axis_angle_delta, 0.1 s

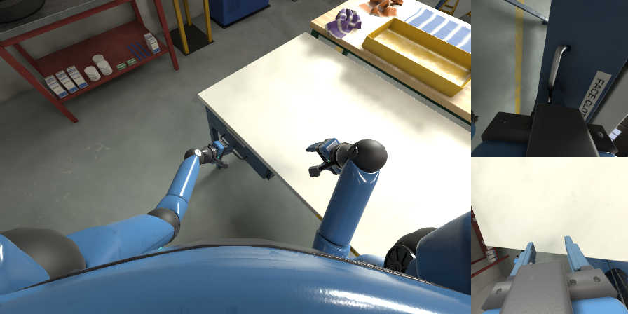R 426 -268 928, 46 12 -88, -66 -61 -43, 60. L 600 20 685, 53 -63 -57, 37 -44 82, 10. Base. Head 0 62. Camera 94 0 1544, 47 0 -88, 0 -100 0

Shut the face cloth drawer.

right position: 0.0 0.0 0.0
left position: 0.2 -0.3 0.0; rotation: -0.34 0.49 -0.80 0.4; gripper: 0.0
base: 0.0 0.0 0.0
